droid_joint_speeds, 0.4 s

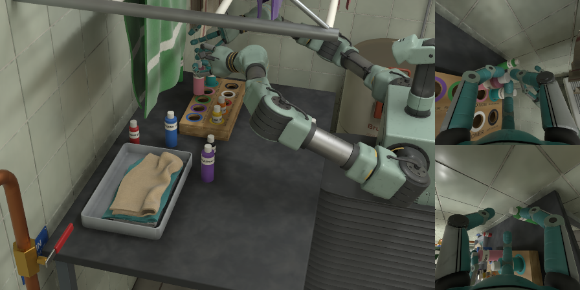R joints 88 52 -63 78 -103 48 -19, 733 -307 141, 84 46 -29, -26 -14 -96, 51, tips 0 -34 147, 29 16 147, -29 17 146. L joints 113 8 -97 85 -144 55 56, 670 -136 157, 80 -48 -36, 31 -19 93, 15, tips 0 14 143, 15 -6 144, -15 -6 144. Torso joints 11. Base. Camera 225 1485 1027, 19 -80 -57, -97 -25 3

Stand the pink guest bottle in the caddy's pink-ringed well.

[0.00, 0.00, 0.00, 0.00, 0.00, 0.00, 0.00, 0.64, 0.000, 0.000, 0.000, 0.000, 0.000, 0.000, 0.000, 0.000, 0.000, 0.03, -0.10, -0.03, 0.01, -0.03, 0.04, 0.10, 1.00, 0.000, 0.000, 0.000, 0.000, 0.000, 0.000, 0.000, 0.000, 0.000, 0.000, 0.000, 0.000, 0.000]
